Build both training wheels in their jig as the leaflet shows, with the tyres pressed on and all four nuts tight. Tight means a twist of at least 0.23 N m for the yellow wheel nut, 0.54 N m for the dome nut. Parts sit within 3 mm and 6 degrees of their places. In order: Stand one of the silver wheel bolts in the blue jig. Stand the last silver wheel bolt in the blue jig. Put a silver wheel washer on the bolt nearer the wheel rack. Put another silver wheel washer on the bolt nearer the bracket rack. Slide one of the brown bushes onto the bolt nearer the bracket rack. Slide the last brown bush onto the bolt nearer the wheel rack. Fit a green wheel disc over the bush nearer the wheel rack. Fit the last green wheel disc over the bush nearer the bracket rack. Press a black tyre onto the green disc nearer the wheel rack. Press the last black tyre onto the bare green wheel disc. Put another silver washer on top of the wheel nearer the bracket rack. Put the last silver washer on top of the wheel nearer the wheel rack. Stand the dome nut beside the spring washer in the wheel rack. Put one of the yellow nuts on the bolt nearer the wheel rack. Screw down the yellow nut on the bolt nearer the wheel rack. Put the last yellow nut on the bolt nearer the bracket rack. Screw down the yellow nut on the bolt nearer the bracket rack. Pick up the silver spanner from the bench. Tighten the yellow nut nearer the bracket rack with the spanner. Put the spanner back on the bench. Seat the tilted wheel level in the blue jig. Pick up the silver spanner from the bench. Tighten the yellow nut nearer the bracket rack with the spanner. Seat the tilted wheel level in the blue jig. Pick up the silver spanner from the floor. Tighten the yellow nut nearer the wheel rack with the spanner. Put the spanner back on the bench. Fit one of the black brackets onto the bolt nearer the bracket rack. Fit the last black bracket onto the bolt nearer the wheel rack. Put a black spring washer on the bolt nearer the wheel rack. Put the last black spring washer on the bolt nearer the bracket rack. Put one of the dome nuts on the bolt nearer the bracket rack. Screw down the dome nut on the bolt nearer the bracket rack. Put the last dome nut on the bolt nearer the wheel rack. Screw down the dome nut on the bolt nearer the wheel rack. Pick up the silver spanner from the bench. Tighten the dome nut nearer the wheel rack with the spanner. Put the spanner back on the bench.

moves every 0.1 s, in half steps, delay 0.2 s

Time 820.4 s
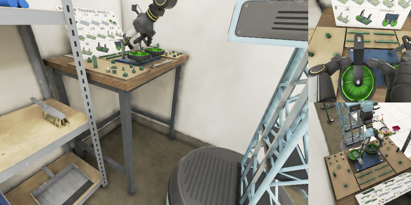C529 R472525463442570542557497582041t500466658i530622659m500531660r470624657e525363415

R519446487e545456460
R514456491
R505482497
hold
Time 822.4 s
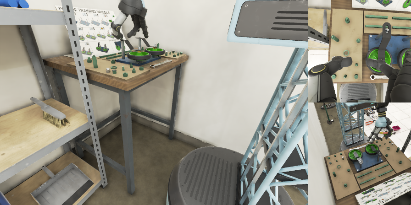C529 R467517433469592525556496583035t500469658i530622659m500527659r470623658e530351382

R474526425484500470500t500502500i500501499m500498500r500504497
R477528432485498473500t500500501m500500501
R484536450487500481500t500501500i500500501m500498500r500505496
R490544467489500485500t500501500i500501499m500500501r500504496
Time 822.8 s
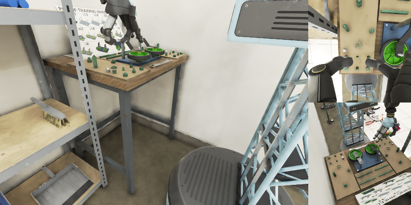C529 R462522417488598514556495583030t500471657i530623658m500525659r470619662e519356373

R495548474490500488500t500501500
R493548474492498490500t500502499i500499501m500497499r500501499
R494546470492500490500t500501500i500503497m500499500r500502499
R495540476493500493500i500504497
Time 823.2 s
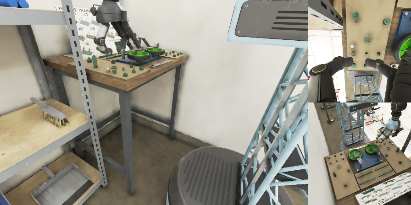C529 R461531410499600507555495583030t500472658i530621660m500525660r470624658e510363374

R498534487497500495500t500502499i500501499m500497499r500497502
R500528500t500502501i500502498m500500501r500499500
R502524502t500502500i500500499m500498500r500500499
R500520502t500501501i500502498m500502501r500503497
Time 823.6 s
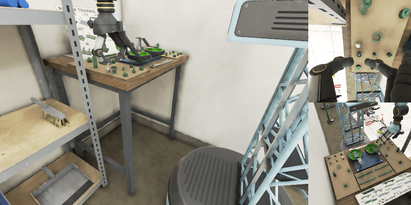C529 R460539406503600504554494584026t500473657i530623659m500522659r470622660e504368374

Rr500503497
Rr500503497
Rr500503497
Rr500504497
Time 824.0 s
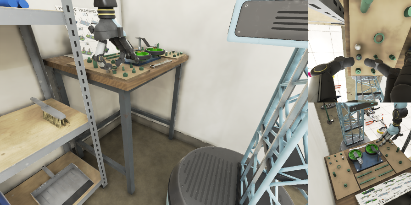C529 R460542406503600504554495584026t500474658i530625657m500523660r470618663e502370375

hold
hold
R502508500r500505496
R502514500r500505496
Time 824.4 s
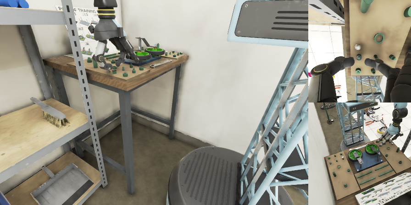C529 R460542406503600504554495584026t500474658i530625656m500523660r470619662e502370375

R502514500r500504496
R500508500
R502508500r500503498
R500508500r500504496
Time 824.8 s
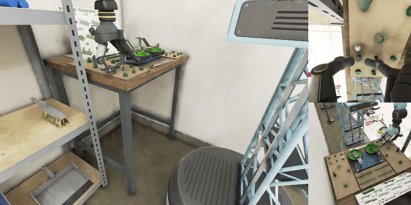C529 R460544406503600504554495584026t500474658i530625656m500524660r470622659e501371376

Rr500503497
hold
hold
hold
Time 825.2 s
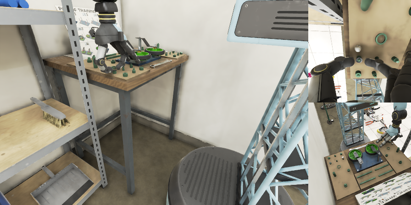C529 R460545406503600504554495584026t500474658i530625656m500524660r470625657e500372376

hold
Rt500504500m500497500
Rt500505500m500495500
Rt500505500
Rt500504500m500495500
Rt500503500m500495500
Rt500503500m500495500
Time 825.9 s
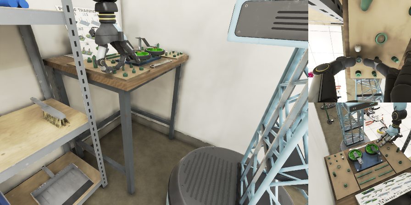C529 R460545406503600504554495584016t500479658i530625656m500519660r470625657e500372376

Rt500504500m500495500
Rt500504499m500495500
Rt500500499m500499499
Rt500501498i500496504m500496497r500496503
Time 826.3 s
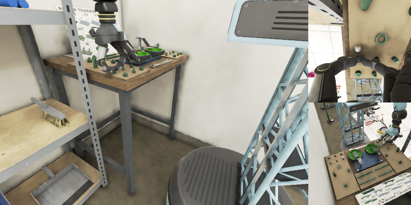C529 R460545406503600504554495584010t500481659i530625656m500515661r470625657e500372376

Rt500501498i500493506m500495496r500493506
Rt500503498i500493506m500494497r500493506
Rt500503499i500492506m500495498r500492506
Ri500492506r500492506
